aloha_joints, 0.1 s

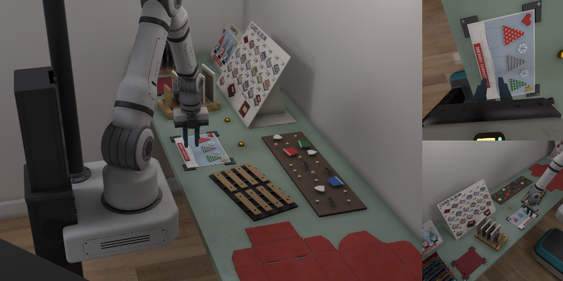R joints -54 31 124 0 24 -30, 314 350 50, 0 1 -100, 99 -11 0, 25. Torso joints 481. Base. Camera -108 -1360 1035, 24 84 -48, 96 -27 0
[-0.941, 0.549, 2.160, 0.006, 0.425, -0.523, 0.22, 0.481, 0.000, 0.000, 0.000]

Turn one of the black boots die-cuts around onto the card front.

[-0.808, 0.517, 2.194, 0.005, 0.422, -0.481, 0.45, 0.481, 0.000, 0.000, 0.000]
